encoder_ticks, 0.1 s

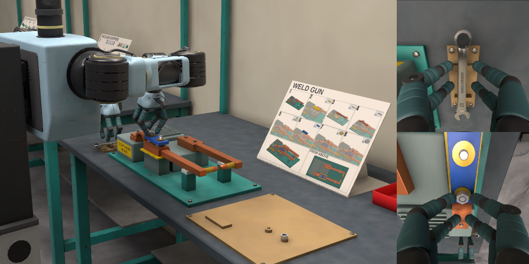R joints 88 -6 -95 71 -89 74 81, 438 152 129, 1 17 -98, -100 7 0, 20, tips 19 -18 131, 19 18 131, -19 11 128, -19 -11 128. L joints 98 72 -123 93 -89 65 103, 449 426 40, 0 0 -100, 11 99 0, 27, tips 19 22 131, 19 -22 131, -19 -22 131, -19 22 131. Torso joints 764. Base. Camera -527 -1288 611, 61 75 -27, 78 -63 1
3048,1975,963,2854,1039,2895,2971,20,19,-18,131,19,18,131,-19,11,128,-19,-11,128,3166,2872,652,3105,1040,2789,3221,27,19,22,131,19,-22,131,-19,-22,131,-19,22,131,764,0,0,2048

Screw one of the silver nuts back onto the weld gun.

3029,1957,986,2801,1088,2949,2485,20,19,-18,131,19,18,130,-19,16,130,-19,-17,130,3166,2872,652,3105,1040,2789,3221,27,19,22,131,19,-22,131,-19,-22,131,-19,22,132,764,0,0,2048
